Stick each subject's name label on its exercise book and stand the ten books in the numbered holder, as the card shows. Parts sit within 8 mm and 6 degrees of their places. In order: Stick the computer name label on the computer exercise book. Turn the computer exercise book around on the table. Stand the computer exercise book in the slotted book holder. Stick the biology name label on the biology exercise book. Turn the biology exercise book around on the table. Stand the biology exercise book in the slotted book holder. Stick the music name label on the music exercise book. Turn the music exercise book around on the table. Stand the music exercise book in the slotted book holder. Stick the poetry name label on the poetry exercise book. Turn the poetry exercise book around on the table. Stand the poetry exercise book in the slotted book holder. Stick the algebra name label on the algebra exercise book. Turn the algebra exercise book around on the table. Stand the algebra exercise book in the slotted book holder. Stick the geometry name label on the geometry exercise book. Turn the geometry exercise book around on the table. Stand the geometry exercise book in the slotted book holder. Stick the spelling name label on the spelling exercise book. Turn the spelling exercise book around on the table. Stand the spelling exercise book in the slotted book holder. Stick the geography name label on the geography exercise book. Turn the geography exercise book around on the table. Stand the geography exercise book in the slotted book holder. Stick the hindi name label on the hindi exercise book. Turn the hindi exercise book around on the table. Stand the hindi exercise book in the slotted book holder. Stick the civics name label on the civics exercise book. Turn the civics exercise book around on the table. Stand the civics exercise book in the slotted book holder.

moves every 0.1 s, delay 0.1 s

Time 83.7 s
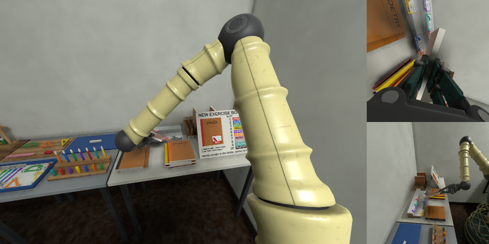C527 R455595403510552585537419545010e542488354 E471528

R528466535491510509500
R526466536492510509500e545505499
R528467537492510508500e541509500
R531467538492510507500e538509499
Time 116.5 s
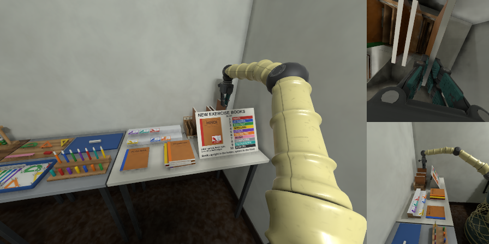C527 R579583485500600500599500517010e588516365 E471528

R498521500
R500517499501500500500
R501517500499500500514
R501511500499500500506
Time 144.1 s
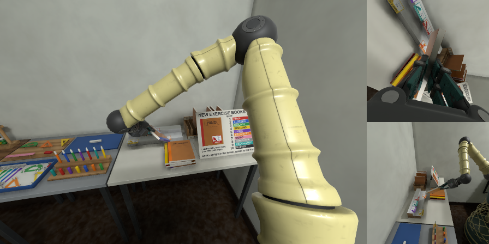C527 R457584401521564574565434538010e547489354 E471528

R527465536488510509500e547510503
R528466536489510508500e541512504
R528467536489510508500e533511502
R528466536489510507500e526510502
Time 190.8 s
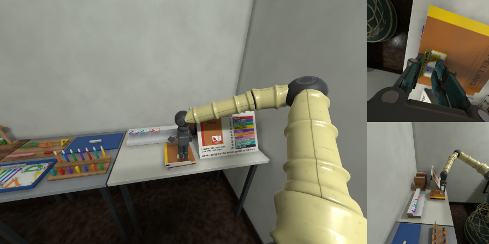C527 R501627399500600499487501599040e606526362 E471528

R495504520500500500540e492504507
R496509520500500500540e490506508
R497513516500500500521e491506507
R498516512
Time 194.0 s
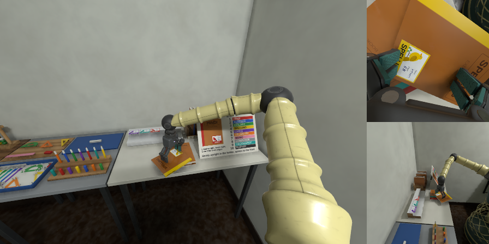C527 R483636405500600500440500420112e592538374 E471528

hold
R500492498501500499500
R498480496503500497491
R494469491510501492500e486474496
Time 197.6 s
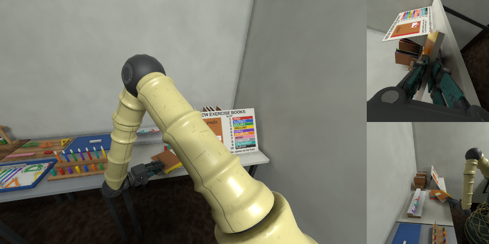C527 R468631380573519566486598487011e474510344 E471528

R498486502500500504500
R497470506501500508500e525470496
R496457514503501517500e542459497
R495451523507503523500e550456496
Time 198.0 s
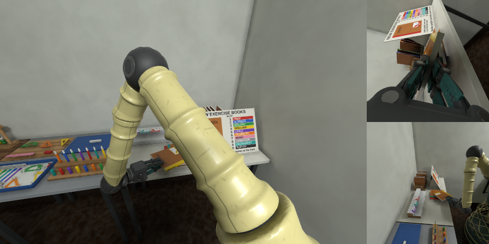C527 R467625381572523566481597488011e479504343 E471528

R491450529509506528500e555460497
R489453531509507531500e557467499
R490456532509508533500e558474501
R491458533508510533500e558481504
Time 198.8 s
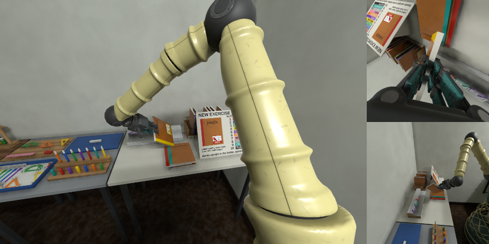C527 R461586407545567559412544517010e531481345 E471528

R511461538486507523500e562515517
R517462537483503520500e558521518
R522464537482500517500e551525518
R526465537482497514500e542527517
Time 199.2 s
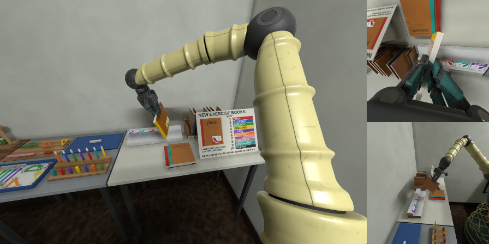C527 R465569423521590538403514521010e558487352 E471528

R530468535484495511500e533525514
R534470533488494508500e526521511
R536470532492494506500
R538471531494494504500
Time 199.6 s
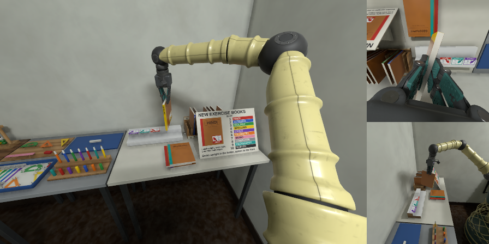C527 R478554439502599515401500513010e574498358 E471528

R540474530497494502500
R541476529499494501500
R544477527501494500500e513508502
R546477526502493499500
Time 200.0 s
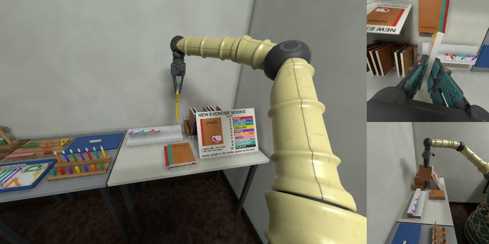C527 R496543452496600509400496504010e579502359 E471528

R547479526503493498500
R547480526503493497500
R546481527503493497500
R544485529502494497500e497507506
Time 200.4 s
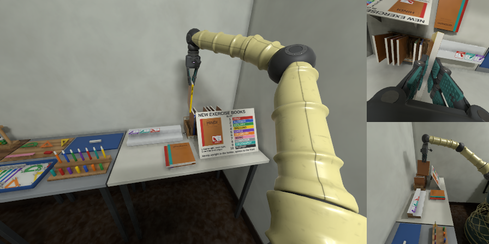C527 R517534464497599511400498493010e583504360 E471528

R539500531500494497500e490513512
R530516530498495497500e486517516
R514528523497498497500
R502534515496499497500
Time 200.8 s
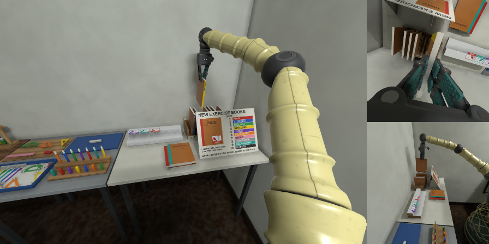C527 R535534477499600510401500484010e580509364 E471528

R497536509497500498500
R497536507497500499500
R498536506497500499500
R498535506497500500500
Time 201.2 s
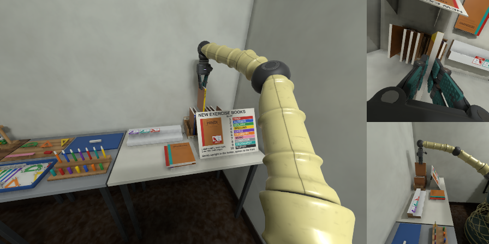C527 R535550482501600504401502483010e576516369 E471528

R497532504498500500500
R498527503499500499500
R499515501
hold
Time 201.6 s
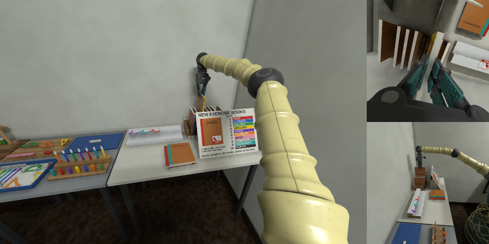C527 R535565485502600500401502483010e575521372 E471528

hold
hold
hold
hold
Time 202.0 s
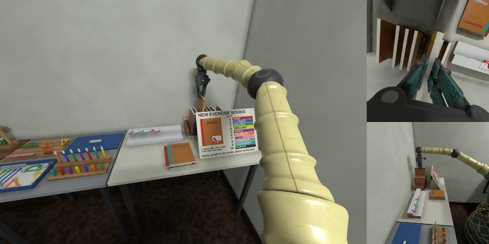C527 R535566485502600501401502483010e576522373 E471528

hold
R498498498
hold
R499498499
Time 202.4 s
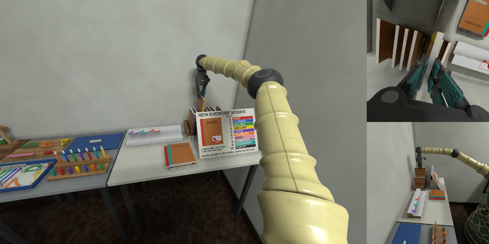C527 R534566485502600500401502483010e576522372 E471528

hold
hold
R500509500e505507502
R501521500
R501528502500500501500
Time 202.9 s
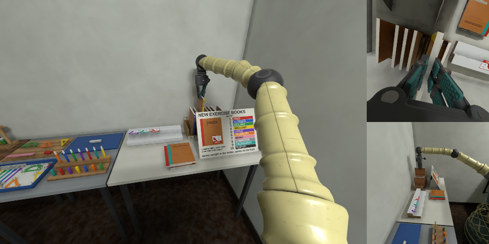C527 R534567485502600501401503483010e577523373 E471528

R500528503501500501500
R499527502
R498526501501500500500
R499524501501500500500
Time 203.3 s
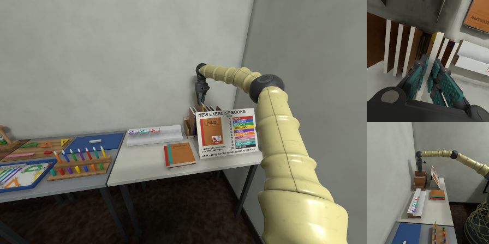C527 R535580486502600501401502483010e580527374 E471528

R500522500
R500518499
R500516499e505509502
R500515499499500500500
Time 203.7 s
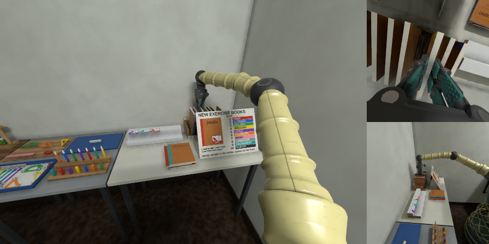C527 R534591486502600502401502483010e581530375 E471528

R500514500498500500514
R499507500499500500506
hold
hold
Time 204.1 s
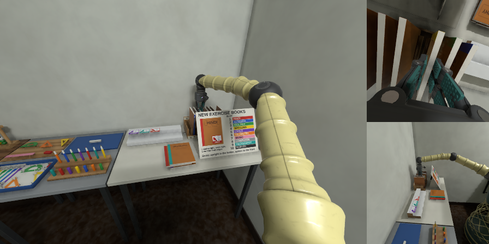C527 R535597487501600500401501483017e581533376 E471528

hold
hold
R499485499
R499469499500501500500
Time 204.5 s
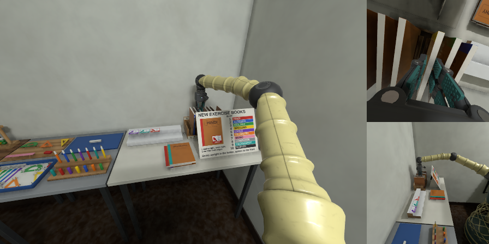C527 R535597487502600500401502483017e582533376 E471528

R497458498502507499500
R495457498505516499500
R494471498509526499500e507480489
R493486498513535500500e513482488
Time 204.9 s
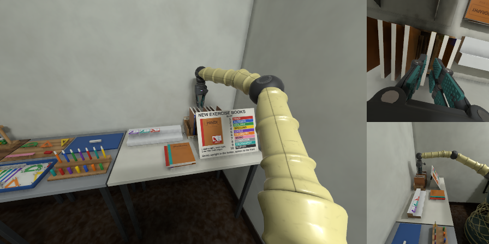C527 R534581486502600504400503495017e580526373 E471528

R493495498515539501500e513482487
R492497497515539503500e511482487
R491497497515539506500e509483488
R491498497516539508500e506483488
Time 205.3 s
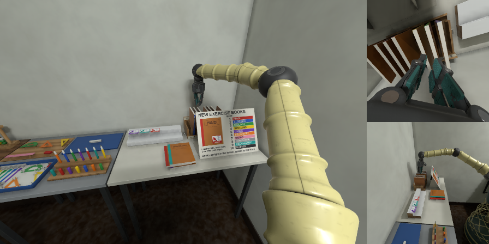C527 R531578486508597522413497549017e585518368 E471528

R487499496515538510500e502483489
R482500494514537512509e489473487
R477500492514536513500e470458482
R474500491513537515514e459454480
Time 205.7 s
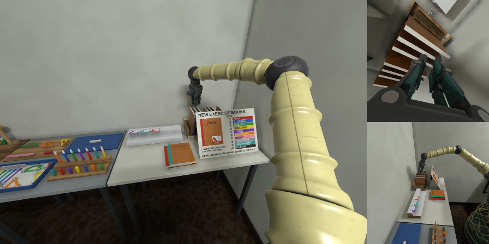C527 R525578484512592537455471585018e584509363 E471528

R471501489512537517500e461464484
R468505488511536519500
R463507488509536521500
R456507486508537523507
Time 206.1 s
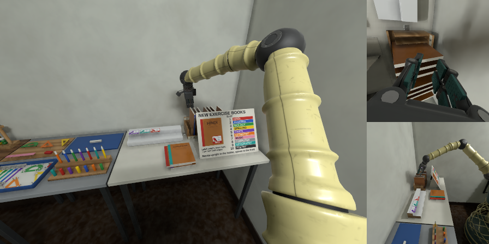C527 R513579480513587548514451586032e568494356 E471528

R450508483507538523500e456486492
R447510480506537524500e454489492
R447512480505537525500e453491491
R448512481504537526500
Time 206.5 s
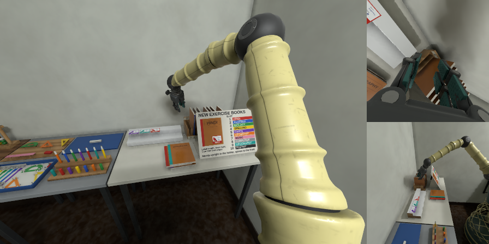C527 R492583474511585551572458556039e549487353 E471528

R447512481502537526500
R447512480501537525500
R449513481500537525500e454500490
R451515482500537525500e458503492
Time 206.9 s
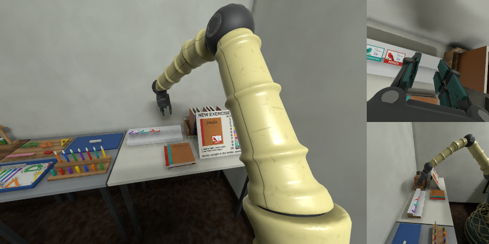C527 R469589466506586550599490504039e526485348 E471528

R455515484499537525500
R458515486497537524500
R461515487496537524500
R463516487495538523500
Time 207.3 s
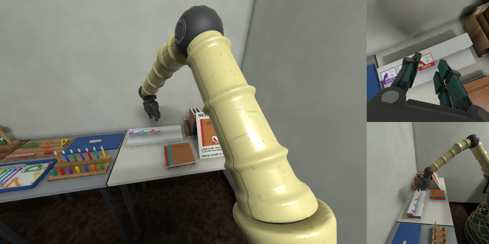C527 R449596459501589546583525450039e508487345 E471528

R465521489494537522500e470515499
R466528492494536521500e472520503
R475531498496527516500e477521506
R485528503498515509500e485519508
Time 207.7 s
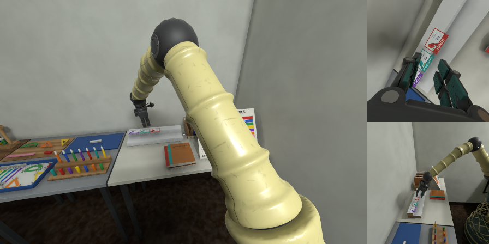C527 R433605454496592540531539413039e494494344 E471528

R494517504499507504500
R499506502
hold
hold
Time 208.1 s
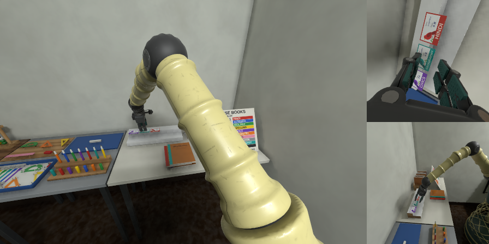C527 R429613455494592539514539409039e489499346 E471528

hold
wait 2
R501500500
hold
hold
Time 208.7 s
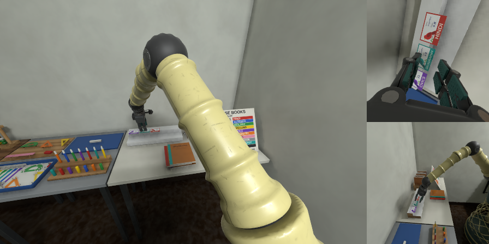C527 R429613456494592539515539409039e489499346 E471528

hold
R499510505
R497521510
R497526511
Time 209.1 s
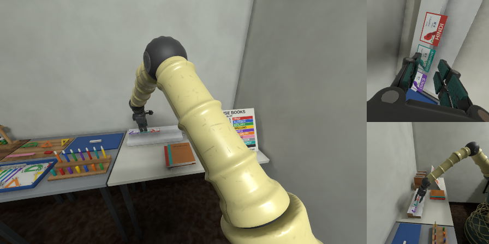C527 R429616457494592539515539409039e489500347 E471528

R498522510
R499514507
R499510506
R498507506
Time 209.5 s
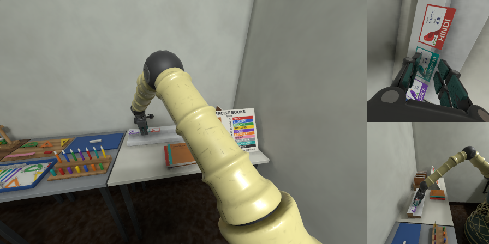C527 R428624461494592539515539409039e487508352 E471528

R498502505
R499496504499500500500
R500494502497500500500
R500494503492500499500
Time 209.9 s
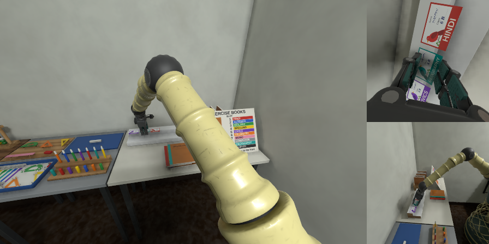C527 R428625463494593537515538409039e487511354 E471528

R499495503487500498500
R500498502490500498500
hold
hold
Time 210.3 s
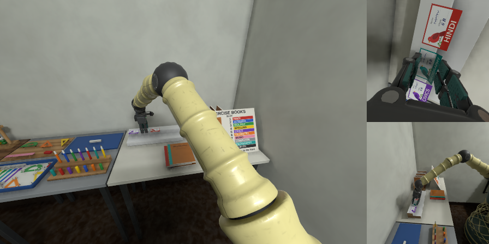C527 R428623464496597524515525404039e490516359 E471528

R499499499500500500476
hold
hold
hold
